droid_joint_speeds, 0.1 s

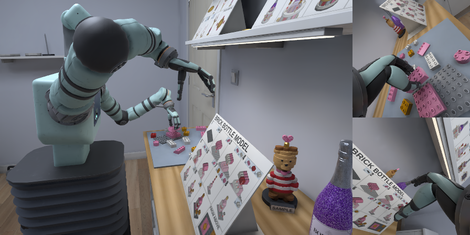R joints 121 87 -81 135 -148 123 -141, 413 -265 383, 16 -27 -95, 93 -27 24, 81, tips 13 -10 103, 18 89 104, 3 89 105. L joints 22 37 7 104 108 -115 -4, 451 287 87, 2 -4 -100, -46 89 -4, 23, tips 13 -21 105, 18 -56 106, 3 -56 106. Torso joints 274. Base. Camera 228 -883 504, 19 94 -29, 98 -20 -2

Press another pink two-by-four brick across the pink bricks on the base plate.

[0.00, 0.01, 0.00, 0.01, 0.00, 0.00, 0.00, 0.00, 0.000, 0.000, 0.000, 0.000, 0.000, 0.000, 0.000, 0.000, 0.000, -0.05, -0.11, 0.06, -0.25, -0.15, 0.07, -0.35, 0.77, 0.000, 0.000, 0.000, 0.000, 0.000, 0.000, 0.000, 0.000, 0.000, 0.000, 0.000, 0.000, 0.00]
